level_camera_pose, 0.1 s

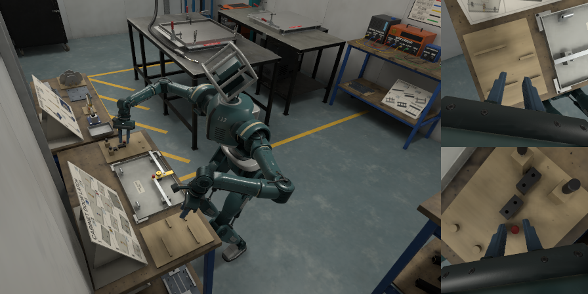R -494 1029 1330, -3 92 -40, -100 0 7, 30. L -97 917 748, -39 92 -1, -3 0 100, 30. Base. Camera 1055, 3 62 79, 100 -5 0
R377757583497592460400500507030 L476729437461592499497500600030 B500500500

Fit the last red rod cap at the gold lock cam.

R376757583497592460400500507000
